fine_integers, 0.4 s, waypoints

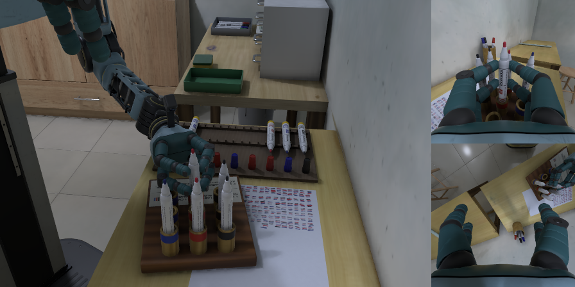R 536 -221 1137, 0 0 -100, 0 100 0, 112, tips 19 -66 131, 19 66 131, -19 66 131, -19 -66 131. L 520 21 880, 83 -56 -1, -56 -83 0, 11, tips 19 14 130, 19 -13 131, -19 -14 131, -19 14 131. Base. Camera 822 -383 1241, -47 72 -51, 84 55 0
53566,-22133,113739,2,-31399,3,11170,1857,-6585,13115,1857,6570,13121,-1857,6570,13121,-1857,-6570,13121,51951,2068,87995,18918,-5808,18768,1086,1853,1436,13026,1857,-1270,13081,-1857,-1367,13058,-1857,1361,13061,0,0,0

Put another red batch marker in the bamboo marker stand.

53576,-22108,113743,12,-31406,6,11170,1857,-6583,13117,1857,6567,13123,-1857,6567,13123,-1857,-6567,13123,51966,2116,86745,18899,-5747,18752,0,1860,532,12687,1857,221,12435,-1857,42,12459,-1857,-130,12429,-5,-1,2
